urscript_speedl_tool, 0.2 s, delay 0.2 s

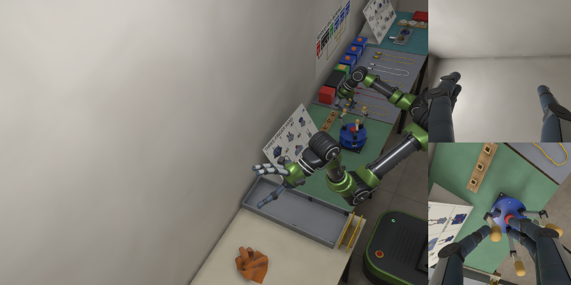R 458 1533 1566, 6 100 -1, 100 -6 2, 30, tips 0 -24 145, 12 23 147, -12 23 147. L -45 926 654, -92 -12 -37, -7 98 -17, 126, tips 0 75 145, 12 -74 147, -12 -74 146. Base. Camera 2592, -15 72 68, 98 20 0

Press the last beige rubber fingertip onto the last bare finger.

speedl(in_tool([-0.003, 0.003, 0.002, 0.00, 0.00, 0.00]), a=5) # right
rq_move(194) # right
set_thumb([0.000, 0.000, 0.000]) # right
set_index([0.000, 0.000, 0.000]) # right
set_middle([0.000, 0.000, 0.000]) # right
speedl(in_tool([-0.002, 0.000, 0.000, 0.00, 0.00, 0.00]), a=5) # left
rq_move(0) # left
set_thumb([0.000, 0.000, 0.000]) # left
set_index([0.000, 0.000, 0.000]) # left
set_middle([0.000, 0.000, 0.000]) # left
set_base([0.000, 0.000, 0.00])
